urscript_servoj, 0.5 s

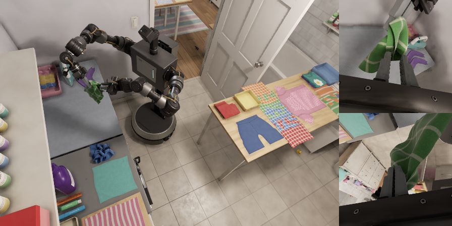R joints 132 10 -122 55 -54 75 16, 601 -62 1255, -10 58 -81, -57 -70 -43, 2. L joints 107 33 -71 108 -48 5 127, 544 -4 1249, 33 -84 -42, -86 -46 23, 18. Torso joints 677. Base. Camera 982 812 2238, -48 -30 -83, -63 77 9
servoj([2.3116, 0.1666, -2.1220, 0.9642, -0.9358, 1.3139, 0.2725]) # right
rq_move(251) # right
servoj([1.8697, 0.5732, -1.2355, 1.8869, -0.8416, 0.0908, 2.2197]) # left
rq_move(212) # left
set_torso([0.677])
set_base([0.000, 0.000, 0.0000])

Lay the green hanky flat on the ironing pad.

rq_move(248) # right
servoj([1.8007, 0.5604, -1.2249, 1.9256, -0.7611, -0.0295, 2.1988]) # left
set_base([0.000, 0.000, 0.0002])
